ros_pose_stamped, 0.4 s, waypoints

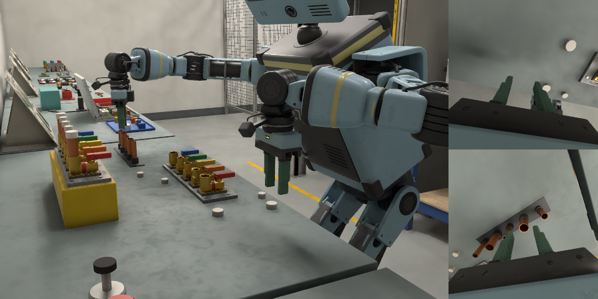R 577 -442 106, 0 0 -100, -32 -95 0, 40. L 406 316 90, 0 -1 -100, 1 -100 1, 44. Base. Camera 877 1118 408, -39 -89 -25, -91 40 -1
right_pose: {position: {x: 0.5771, y: -0.4415, z: 0.1057}, orientation: {x: -0.986, y: 0.164, z: 0.003, w: 0.001}}
right_gripper: {position: 0.0402}
left_pose: {position: {x: 0.4055, y: 0.3157, z: 0.0905}, orientation: {x: 1.000, y: 0.007, z: 0.002, w: 0.003}}
left_gripper: {position: 0.0436}
base: {forward: 0.0000, left: 0.0000, turn_left: 0.000}

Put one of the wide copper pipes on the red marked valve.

right_pose: {position: {x: 0.5772, y: -0.4416, z: 0.0946}, orientation: {x: -0.986, y: 0.164, z: 0.003, w: 0.000}}
right_gripper: {position: 0.0432}
left_pose: {position: {x: 0.4058, y: 0.3154, z: 0.0903}, orientation: {x: 1.000, y: 0.008, z: 0.001, w: 0.002}}
base: {forward: -0.0001, left: 0.0001, turn_left: 0.000}
